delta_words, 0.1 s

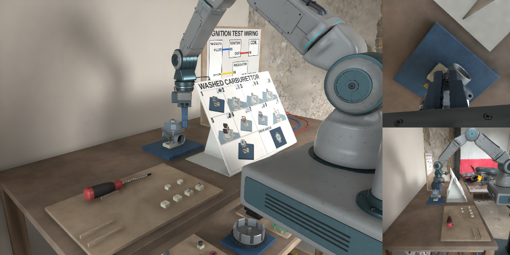R -23 306 1039, 0 100 0, 0 0 -100, 7. Base. Camera 407, 0 30 96, 100 0 0

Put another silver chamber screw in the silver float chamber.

R right 0 open 15 B500500500
